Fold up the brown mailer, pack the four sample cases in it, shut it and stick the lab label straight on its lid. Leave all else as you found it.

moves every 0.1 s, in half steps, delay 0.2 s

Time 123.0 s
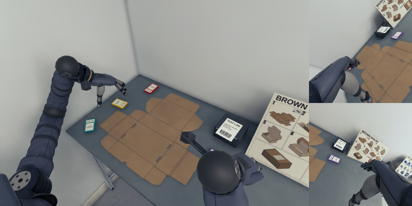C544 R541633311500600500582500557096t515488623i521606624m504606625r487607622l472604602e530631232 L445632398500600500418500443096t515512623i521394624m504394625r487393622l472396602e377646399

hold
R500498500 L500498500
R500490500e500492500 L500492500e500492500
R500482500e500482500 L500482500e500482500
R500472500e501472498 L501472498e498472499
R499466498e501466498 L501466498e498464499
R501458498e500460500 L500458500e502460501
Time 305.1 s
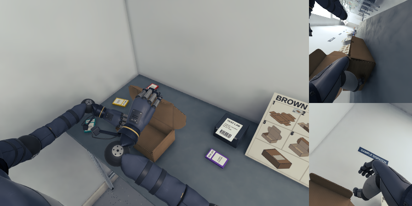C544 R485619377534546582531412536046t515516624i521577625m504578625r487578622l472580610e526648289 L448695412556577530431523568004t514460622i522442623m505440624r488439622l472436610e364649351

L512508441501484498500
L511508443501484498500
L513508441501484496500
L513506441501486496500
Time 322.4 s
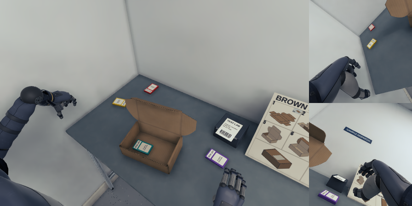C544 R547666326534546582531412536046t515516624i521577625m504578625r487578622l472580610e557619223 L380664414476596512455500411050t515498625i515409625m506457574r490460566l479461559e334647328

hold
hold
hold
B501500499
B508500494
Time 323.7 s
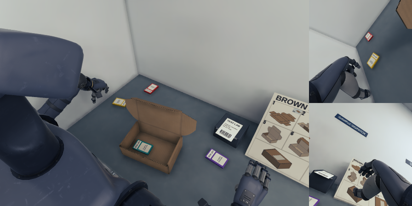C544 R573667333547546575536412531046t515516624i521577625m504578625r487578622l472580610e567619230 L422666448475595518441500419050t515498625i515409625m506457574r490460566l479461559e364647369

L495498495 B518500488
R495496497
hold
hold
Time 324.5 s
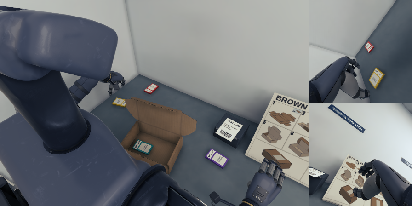C544 R581667334551546573538412529046t515516624i521577625m504578625r487578622l472580610e570619231 L434666455476595519438500422050t515498625i515409625m506457574r490460566l479461559e373647380

hold
hold
hold
L523472521497500495500t500503500i500497500
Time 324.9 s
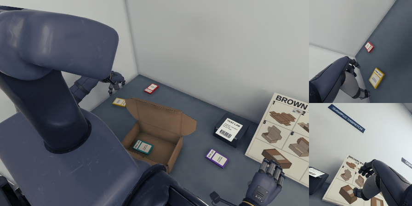C544 R581666334551546573537412529046t515516624i521577625m504578625r487578622l472580610e570619231 L434666455476595519438500422050t515498625i515409625m506457574r490460566l479461559e373647380

L547448541492500492500
L567460561490500489500
L577494570490498489500
L580516571493498488500
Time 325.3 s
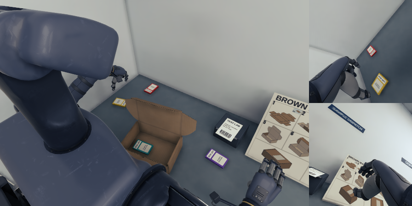C544 R581666334551546573537412529046t515516624i521577625m504578625r487578622l472580610e570619231 L443659463481597515438500422054t515500624i515407625m506457574r490460566l479461559e381645391

L580526571493500488500
L579536569493500488500
L577542568493500488500
L574552565493500488500
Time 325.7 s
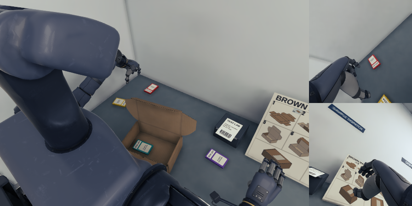C544 R581666334551546573538412529046t515516624i521577625m504578625r487578622l472580610e570619231 L460664478488599508438499421054t515501624i515407625m506457574r490460566l479461559e399644401

L568562562493498488500
L555578550493498488500
L540584536495500488500
L522558518
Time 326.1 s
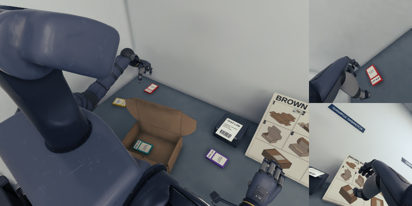C544 R581666334551546573538412529046t515516624i521577625m504578625r487578622l472580610e570619231 L474677490496600501439499421054t515501625i515407625m506457574r490460566l479461559e417641406

hold
hold
hold
L498502499
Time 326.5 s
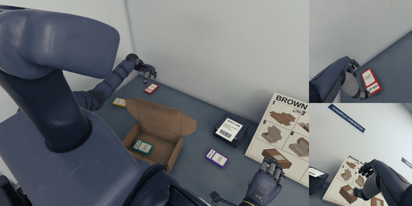C544 R581666334551546573538412529046t515516624i521577625m504578625r487578622l472580610e570619231 L477684492500600500439500421054t515501625i515407625m506457574r490460566l479461559e421641407

hold
L499504502
hold
hold
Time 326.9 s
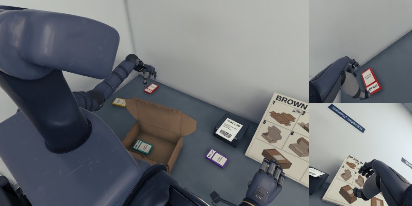C544 R581666334551546573538412529046t515516624i521577625m504578625r487578622l472580610e570619231 L477684493500600500439500421054t515501624i515407625m506457574r490460566l479461559e420641406

hold
L501528498t500509499i500491499
L501554498498498499500t500512498i500488498
L501560498
L502548501
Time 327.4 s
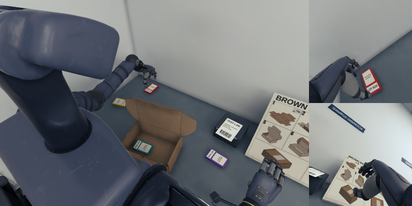C544 R581666334551546573537412529046t515516624i521577625m504578625r487578622l472580610e570619231 L477688492500600500439500421062t515506624i515401625m506457574r490460566l479461559e422642406

L502540501
L500530500
hold
L501504498
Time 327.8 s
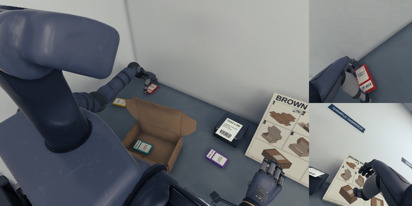C544 R581666334551546573538412529046t515516624i521577625m504578625r487578622l472580610e570619231 L478698493500600499439499420072t515512623i515395624m506457574r490460566l479461559e424642405

hold
L500504500t501500500i501500500
hold
hold
Lt501499500
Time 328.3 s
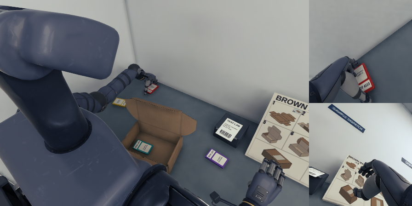C544 R581666334551546573537412529046t515516624i521577625m504578625r487578622l472580610e570619231 L478699492500600500439500420072t515513622i515394623m506457574r490460566l479461559e424642405

R499498502498500501500t500496500i500503500m500503500r500503500l500503500 Lt501491503i500508503
R498492516490500508500t500488500i500512500m500512500r500512500l500509500 Lt500483502i500512502
R493486533477500515500t500484500i500516500m500516500r500516500l500512498 Lt500486502i500515502
R486494546470500521500 Lt500492502i500508502
R480510551469498523500l500505498 L498506499t501479501i501522502m500500498r500500498l500500498
R476518552470498521500 L498500499t502462499i502537500m500500497r500500497
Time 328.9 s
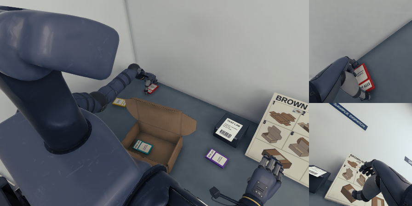C544 R580665338547557567544419538073t514503624i521591625m504591626r487592622l473590609e571617232 L478699492500600500439500420058t515503624i515403625m506457574r490460566l479461559e424642405

R474518551470498521500l499505498 L498492499t502456496i503543497m500500497r500500497l501500497
R471518548470498521500 L500474500m500500497r500500497
R469516548470498521500 L499454502t502458496m500500497r500500497l501499498
R465514545470500521500e514522564 L499434502m500500497r500500497l500500498
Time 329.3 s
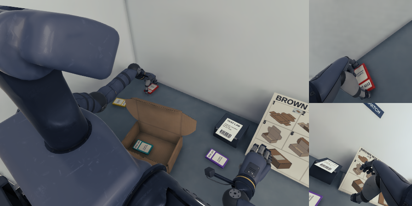C544 R574670348535577553555437555079t514500624i521594625m504594625r487595622l473593608e573622240 L478698492500600499439499421055t515501625i515404626m506456571r490460563l479461557e423642405

R462514544468500520500 L500426500m500500497r500500497l500500498
R458514543468498520500 L500448500
R456514540470498521500 L500480500m500500497r500499497l500499498
R455516536470500521500
